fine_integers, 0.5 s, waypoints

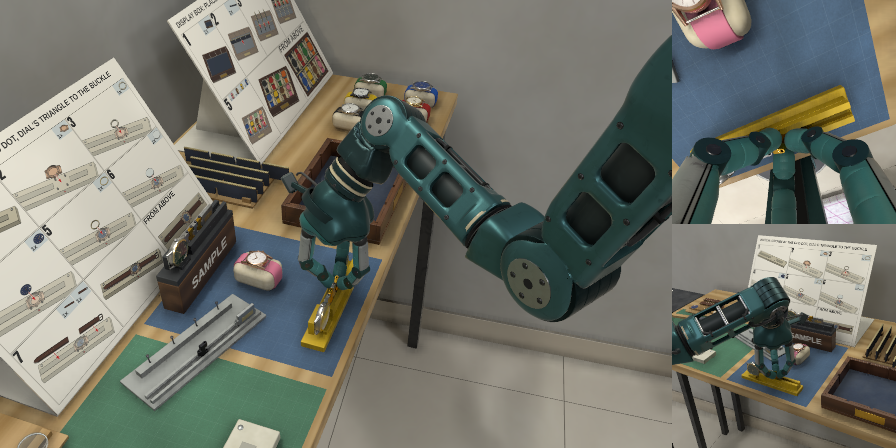R 441 -131 44, 0 0 -100, -75 -67 0, 4, tips 0 -11 153, 9 5 153, -9 5 152. Base. Camera 166 464 665, 33 -71 -63, -91 -43 0
44116,-13080,4414,28647,-12838,-19,435,0,-1148,15279,862,498,15256,-866,500,15239,0,0,0

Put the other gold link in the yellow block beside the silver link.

44106,-13038,4400,28676,-12818,-71,1391,0,-1595,15277,1297,776,15254,-1202,699,15236,18,0,7
